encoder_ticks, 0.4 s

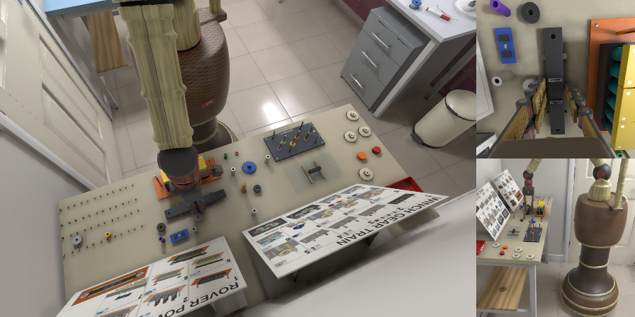R joints 26 26 37 87 0 30 76, 540 -252 30, 0 0 -100, -98 22 0, 34. Torso joints 250. Base. Camera 812 -298 774, -38 29 -88, 57 82 2
2348,2347,2465,3033,2048,2388,2915,34,250,0,0,2048

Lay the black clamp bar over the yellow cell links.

2348,2347,2465,3034,2048,2387,2915,0,250,0,0,2048
